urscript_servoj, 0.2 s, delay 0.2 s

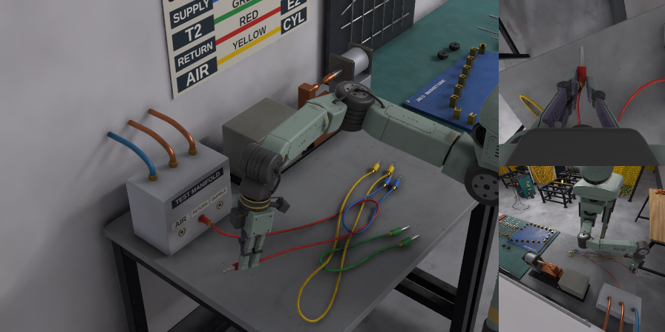R joints -7 103 -82 91 -82 88 -149, 555 477 892, 6 17 -98, 93 -36 0, 15. Torso joints 578. Base. Camera -281 1348 2048, 55 -58 -60, -75 -66 -4
servoj([-0.1259, 1.7927, -1.4351, 1.5943, -1.4374, 1.5416, -2.6037])
rq_move(224)
set_torso([0.578])
set_base([0.000, 0.000, 0.0000])

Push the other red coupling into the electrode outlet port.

servoj([-0.0171, 1.8210, -1.3898, 1.6949, -1.4021, 1.5657, -2.5319])
rq_move(254)
